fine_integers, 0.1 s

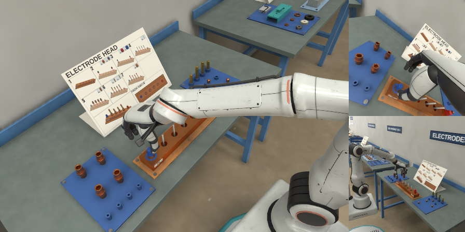R 554 211 123, 6 2 -100, 99 10 6, 79, tips 21 16 176, 34 115 178, 9 117 178, -14 58 94, -30 56 85. Base. Camera 46 449 826, 54 -41 -73, -66 -75 -7
55383,21139,12294,20852,23048,793,7894,2127,1572,17648,3379,11486,17786,929,11708,17760,-1422,5758,9357,-3028,5554,8451,0,0,0

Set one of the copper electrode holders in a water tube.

55480,26123,11971,20797,23368,586,6041,2129,2562,17649,3375,10274,17785,921,10513,17760,-1429,5779,9357,-3042,5565,8482,11,-20,-2
